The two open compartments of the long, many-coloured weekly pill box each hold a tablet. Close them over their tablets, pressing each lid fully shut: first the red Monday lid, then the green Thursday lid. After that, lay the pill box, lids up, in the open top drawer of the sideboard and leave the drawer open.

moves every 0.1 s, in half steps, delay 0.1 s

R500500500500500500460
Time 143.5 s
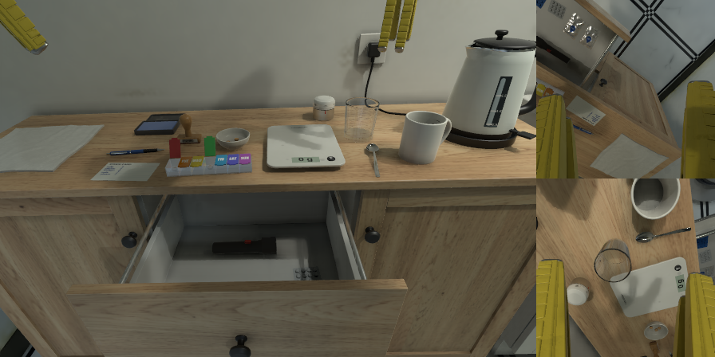C532 R564530421500600500457500409110e506489359 L423515326500600500428500431110e453474248

R490502499
R472508496500496502500
R448512492500494502500
R427516487500492502500
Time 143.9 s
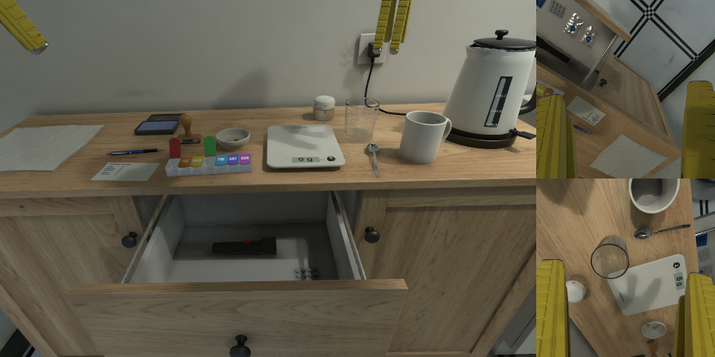C532 R558532420499600500460500409101e505491355 L423515326500600500428500431110e453474248

R413520484502490504500
R407524483502488504500
R405526485502488504500
R401526485502490506500
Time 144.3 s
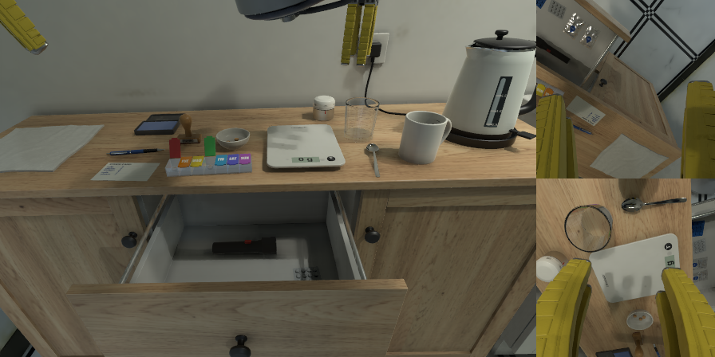C532 R539537416497600501467500406071e502497341 L423515327500600500428500431110e453474248

R401526483502490506500
R401528483500488506500
R401526483500488506500
R399524483502488506500
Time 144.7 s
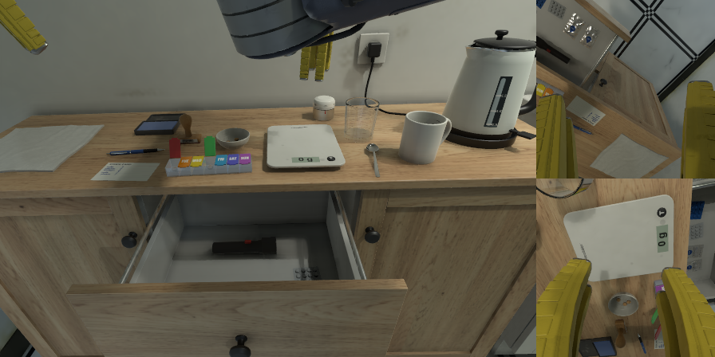C532 R517542413494600500475499403071e501504331 L423515326500600500428500431110e453474248

R397524483502488506500
R395526483502488506500
R395526483502490506500
R395524483502490506500e507526484
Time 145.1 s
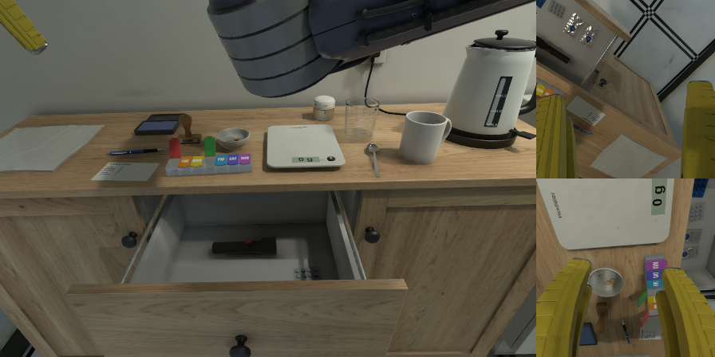C532 R495548409491600500483499401071e503511325 L423515326500600500428500431110e453474248

R397524483502488506500
R401524483502488506500
R403524485502488506500
R403528489502488506500
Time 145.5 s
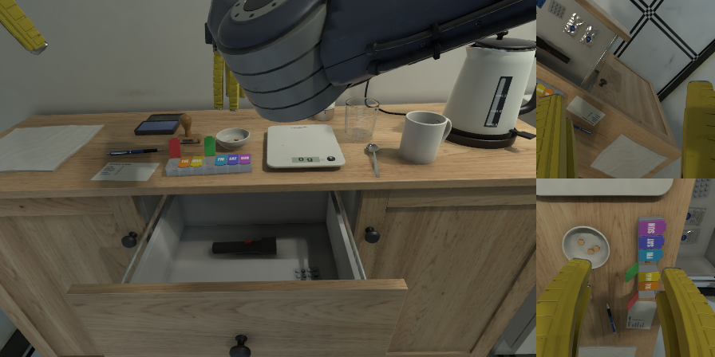C532 R473553405489599500492499400071e505516325 L423514326500600500428500431110e453474248

R402530491501488508500
R403532487501490508500e518528531
R407534485501490508500e516522533
R413538488502490506500
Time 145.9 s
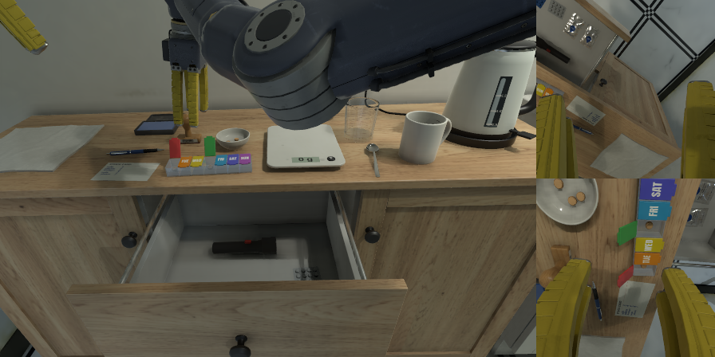C532 R453560401486599499500499400071e507520331 L423515326500600500428500431110e453474248

R428532491502492506500
R452522497502494506500
R474510502
R490502505
